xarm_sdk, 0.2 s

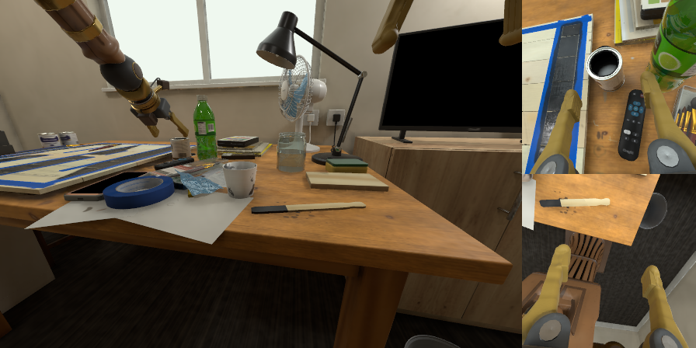R 411 -127 228, 0 0 -100, 0 -100 0, 100. L 697 420 108, 75 13 -65, 17 -99 0, 84. Camera 177 17 149, 94 18 -30, 19 -98 0
right.set_servo_cartesian([411.2, -126.5, 227.9, 179.9, 0.1, 0.0])
right.set_gripper_position(850)
left.set_servo_cartesian([697.2, 420.4, 108.1, 179.9, -49.2, 10.0])
left.set_gripper_position(716)

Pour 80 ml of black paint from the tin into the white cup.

right.set_servo_cartesian([411.3, -126.5, 227.8, 180.0, 0.1, 0.0])
left.set_servo_cartesian([711.3, 422.9, 96.8, 179.8, -49.1, 10.0])
